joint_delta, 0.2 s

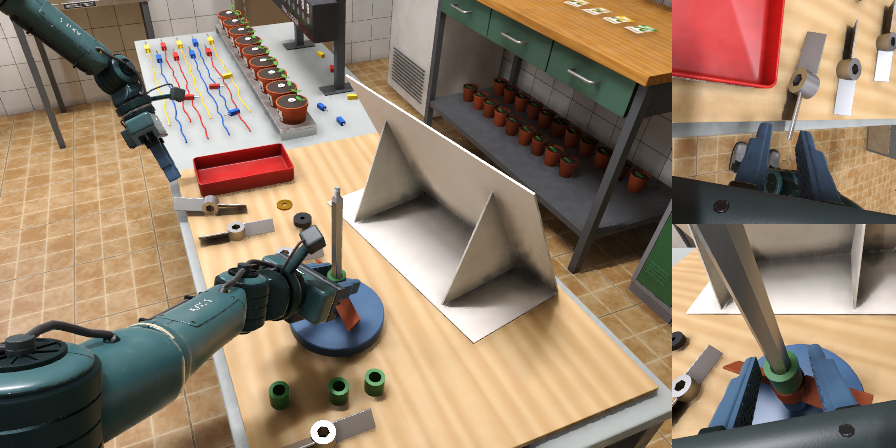R joints 82 -7 -123 66 7 -22 -77, 565 194 102, 59 64 -50, 74 -68 0, 44. L joints 38 108 -91 97 -15 37 -55, 263 523 79, 42 -41 -81, 12 -86 50, 23. Torso joints 506. Camera 525 -356 656, 5 77 -63, 100 -6 0

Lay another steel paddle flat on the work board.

L536458447438577575435498
